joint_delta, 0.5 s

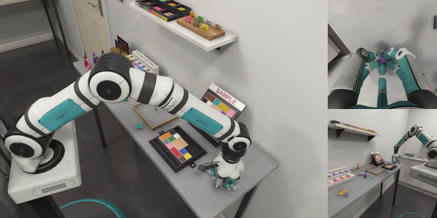R joints 21 46 80 0 54 -51, 654 -223 26, 0 0 -100, 86 51 0, 19, tips 0 -16 145, 17 -5 146, 10 15 145, -11 15 145, -16 -5 146. Torso joints 662. Base. Camera 278 -606 826, 25 70 -67, 94 -34 0

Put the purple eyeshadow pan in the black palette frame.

R442399592499508613497t500501499i496501498m499497498r501498499l504501498 B500500500
